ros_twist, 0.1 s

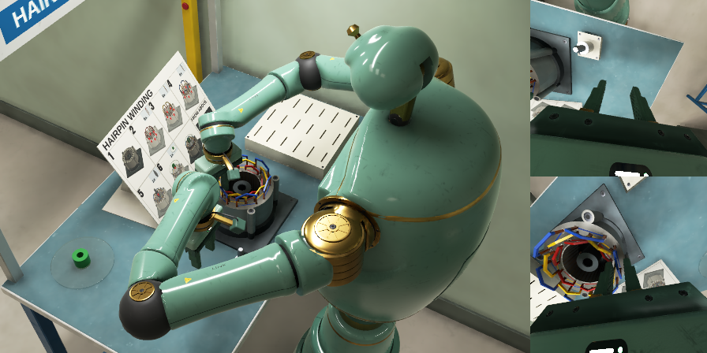R 426 -15 163, 0 0 -100, 33 94 0, 18. L 329 207 221, -1 0 -100, 0 100 0, 44. Base. Camera -148 823 1334, 31 -59 -74, -87 -49 2

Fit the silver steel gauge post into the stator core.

right_twist: {linear: {x: 0.000, y: -0.006, z: 0.057}, angular: {x: 0.00, y: 0.00, z: 0.00}}
right_gripper: {position: 0.018}
left_twist: {linear: {x: 0.000, y: 0.000, z: 0.000}, angular: {x: 0.00, y: 0.00, z: 0.00}}
left_gripper: {position: 0.044}
cmd_vel: {linear: {x: 0.000, y: 0.000}, angular: {z: 0.00}}
